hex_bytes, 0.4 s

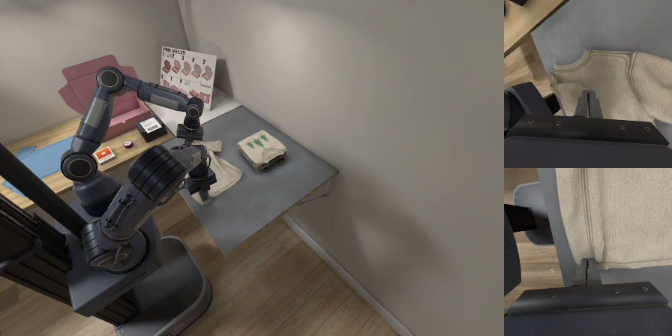R -248 765 575, -7 100 -6, 79 9 61, 3. L -360 734 841, -39 92 -8, 89 40 21, 3. Base. Camera 1582, -5 73 69, 100 7 0

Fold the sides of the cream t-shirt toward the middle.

800800800800800800F0E8248AE8B68A87FC884F44800800800
